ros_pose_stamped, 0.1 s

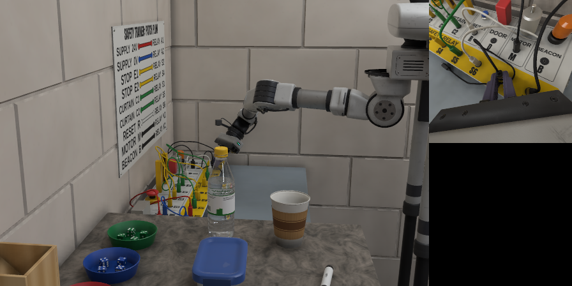R 825 -264 61, 47 49 -74, 72 -69 0, 12. Base. Camera 362 1634 641, 23 -94 -25, -97 -24 0
pose: {position: {x: 0.8248, y: -0.2641, z: 0.0607}, orientation: {x: -0.858, y: -0.364, z: -0.333, w: 0.142}}
gripper: {position: 0.0119}
base: {forward: 0.0000, left: 0.0000, turn_left: 0.000}

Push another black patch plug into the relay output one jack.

pose: {position: {x: 0.8248, y: -0.2642, z: 0.0607}, orientation: {x: -0.858, y: -0.364, z: -0.333, w: 0.143}}
gripper: {position: 0.0299}
base: {forward: 0.0000, left: 0.0001, turn_left: 0.000}
